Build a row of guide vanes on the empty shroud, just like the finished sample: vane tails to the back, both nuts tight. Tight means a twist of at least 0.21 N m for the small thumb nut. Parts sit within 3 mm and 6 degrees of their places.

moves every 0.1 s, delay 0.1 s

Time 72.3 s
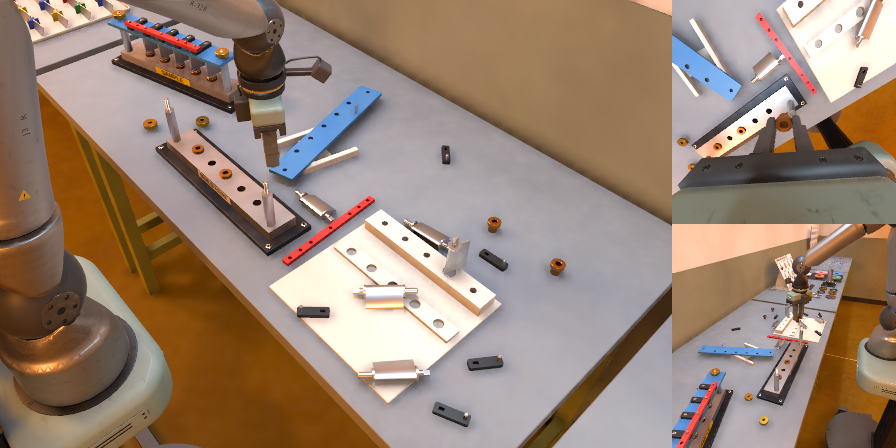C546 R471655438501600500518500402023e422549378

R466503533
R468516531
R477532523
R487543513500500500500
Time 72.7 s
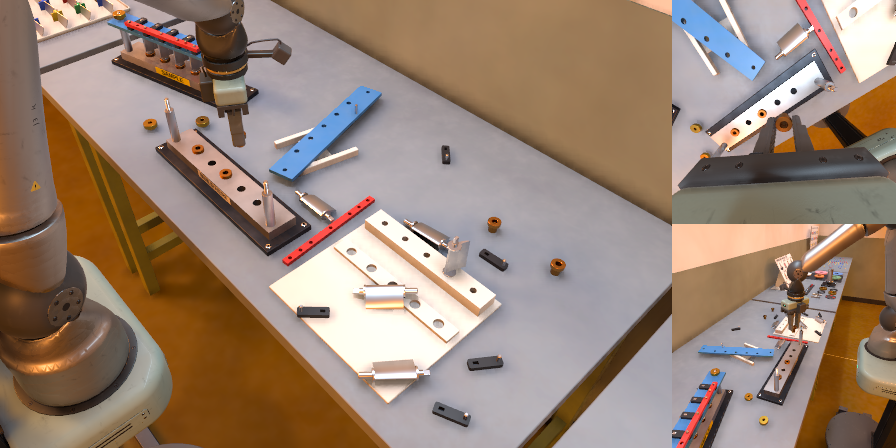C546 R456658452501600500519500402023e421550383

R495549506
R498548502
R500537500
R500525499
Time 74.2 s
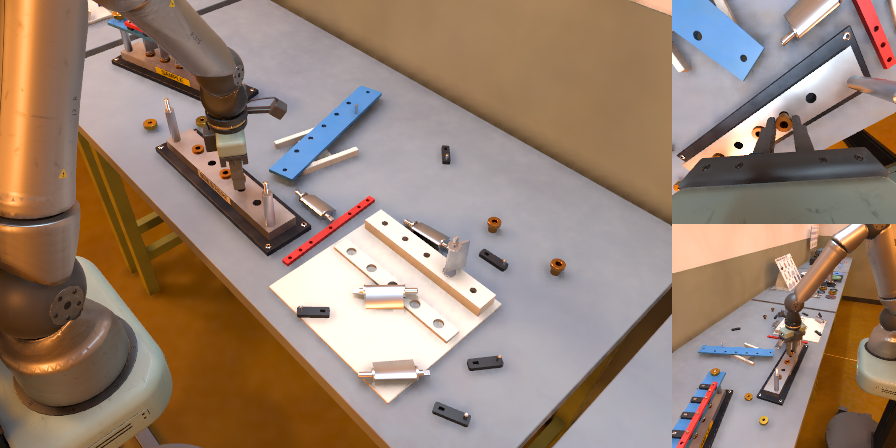C546 R454685455501600500518500402023e429558401

R500504500
R500503500
hold
hold
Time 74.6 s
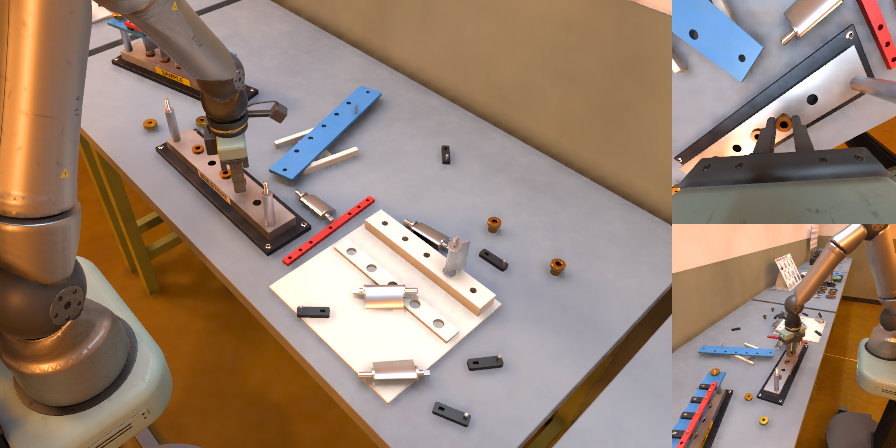C546 R454687455501600500518500402023e429559402

R500503500
R500506500
R500507500
R500507500500500499514
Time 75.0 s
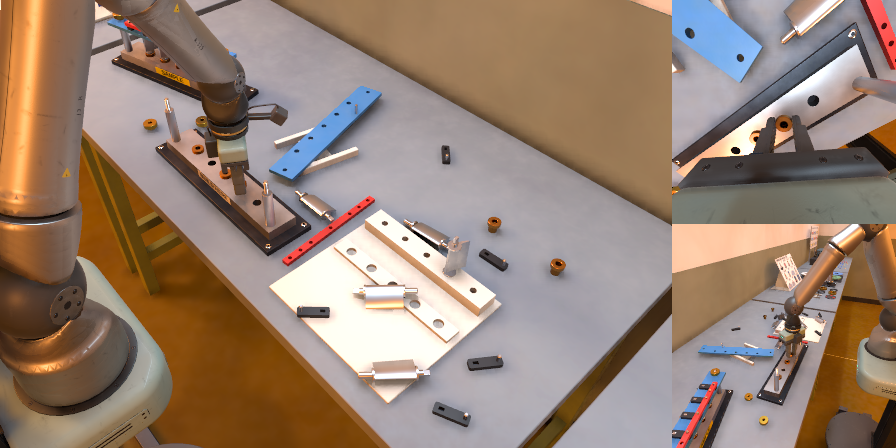C546 R454689455501600500518500402023e430560403

R500504500500500499513
hold
hold
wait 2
R501494498
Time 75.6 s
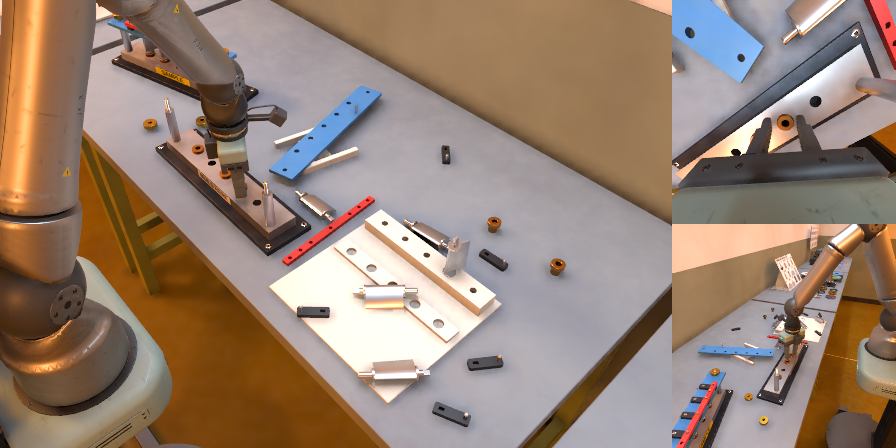C546 R454689455502600500518500402035e430560404

R504485497
R517479496
R533481494500500500504
R545488492
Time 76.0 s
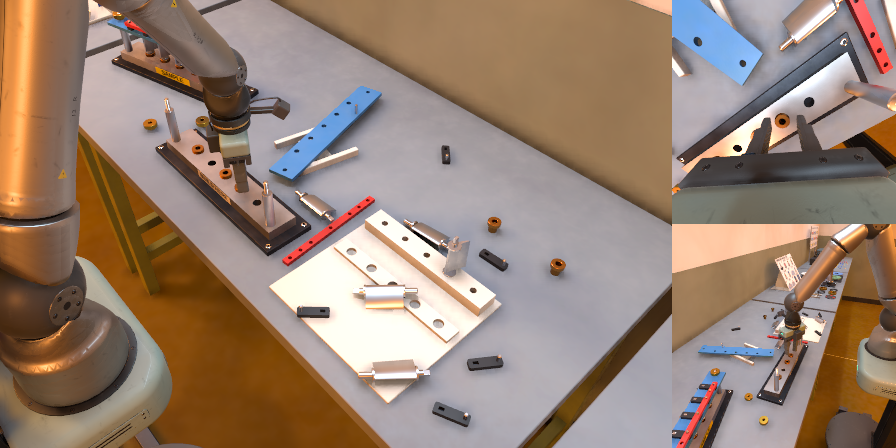C546 R458683454502600500518500402036e429558400

R551494491
R554498491
R554498490
R554497490500500500500
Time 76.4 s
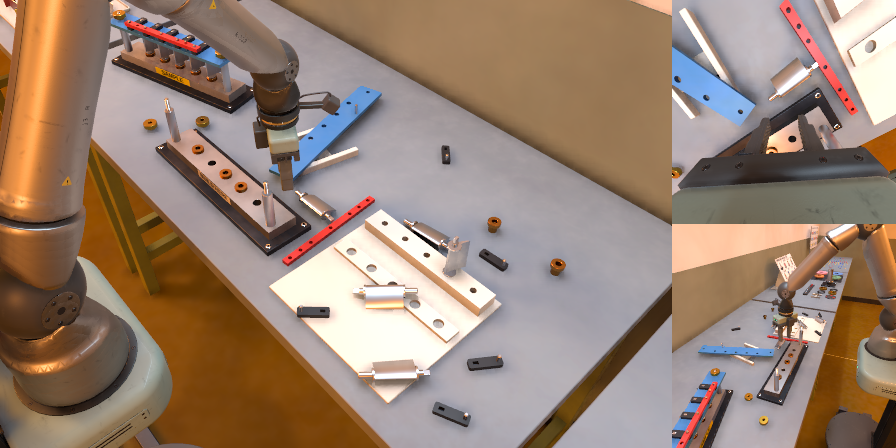C546 R479680450501600500518500402040e438560398

R554497490
R553498490
R553498490500500500500
R554498491
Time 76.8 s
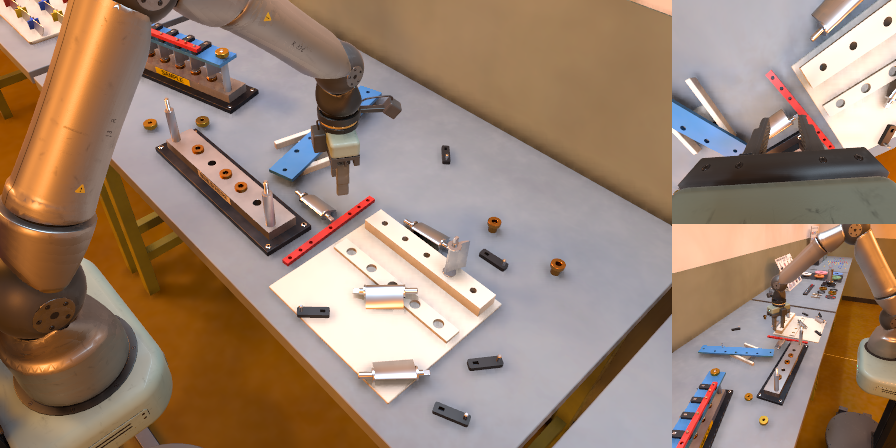C546 R504679446501600500519500402040e449565398

R554498491
R553497490500499500500
R553497490
R553498490
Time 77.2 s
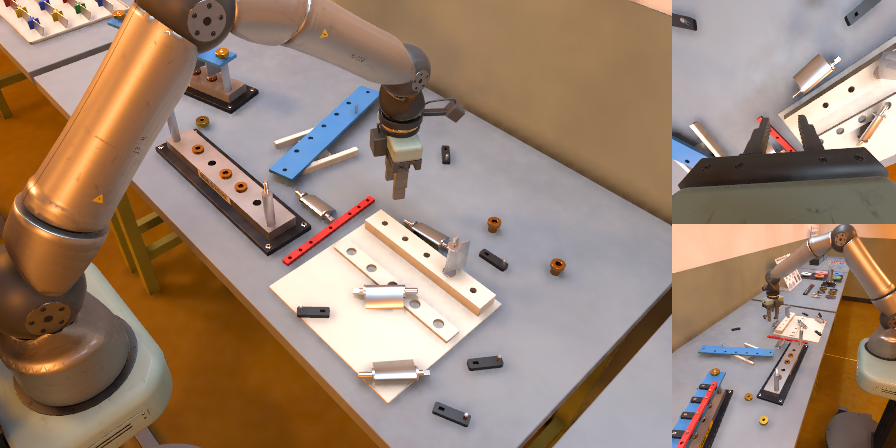C546 R528677442500600500519500402040e462573398

R553498490
R554498490
R553498491
R551501492
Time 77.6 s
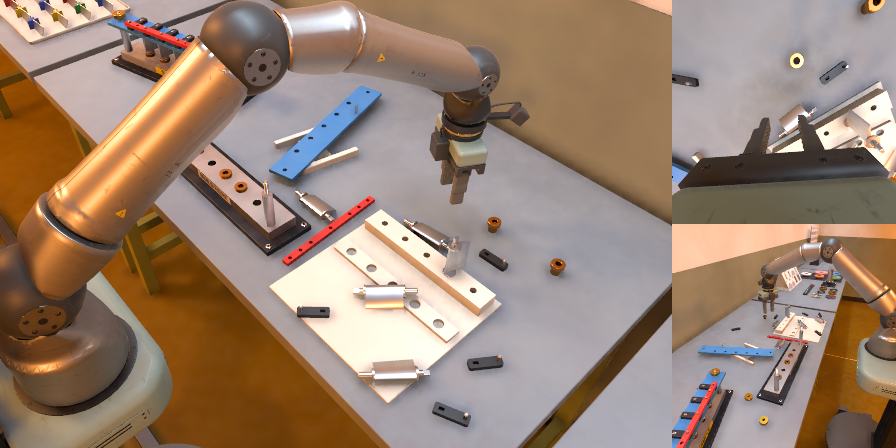C546 R552676437500600500519500402040e476587398

R546506492
R529513495
R512516498
R503509500
